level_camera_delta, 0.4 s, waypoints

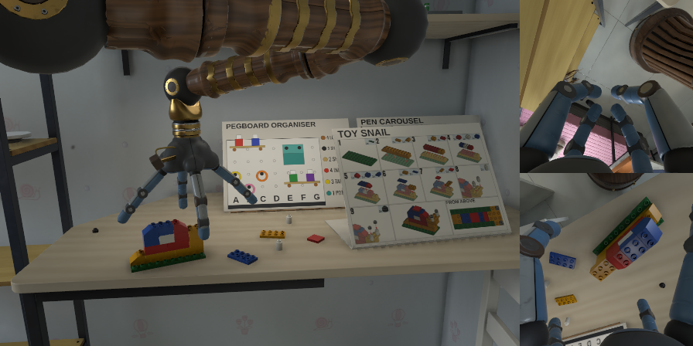R -158 279 796, 0 100 0, -38 0 92, 189, tips 0 -104 179, 145 0 158, 0 105 179, -146 0 157. L -801 79 756, 0 100 0, 99 0 -17, 30, tips 0 25 178, 25 0 178, 0 -25 178, -25 0 178. Camera 374, 0 23 97, 100 2 0

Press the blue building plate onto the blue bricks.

R520494497500523500469t500513500i499500501m500480500r500500500 L500500500500500500501i500500500m500500500r500500500
